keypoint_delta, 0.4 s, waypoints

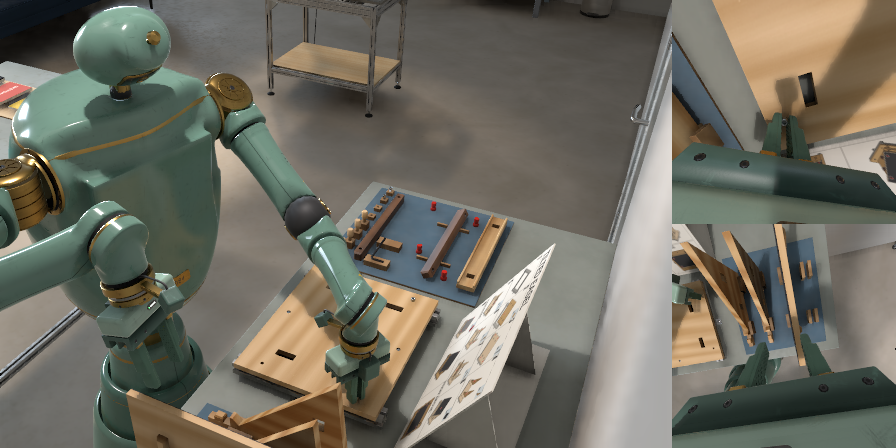R -224 723 697, 23 97 -12, -40 -2 -92, 45. L 60 989 892, 0 100 0, 83 0 56, 9. Base. Camera 1037, 1 56 83, 100 -2 0

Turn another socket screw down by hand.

R500500500 L501499500499501487498501512 B500500500
